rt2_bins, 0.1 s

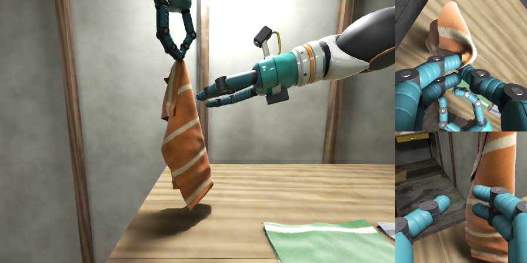R 479 -24 1150, 39 89 -24, 92 -40 0, 25, tips 0 -22 146, 12 20 146, -12 20 146. L 561 46 1275, 30 -8 -95, 54 -81 23, 0, tips 0 6 143, 12 -7 145, -12 -7 145. Base. Head 0 6. Camera 200 0 1108, 99 0 -11, 0 -100 0

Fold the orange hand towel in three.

0 128 128 128 128 128 128 205 128 128 128 128 128 128 128 128 128 128 128 128 128 128 128 255 128 128 128 128 128 128 128 128 128 128 128 128 128 128
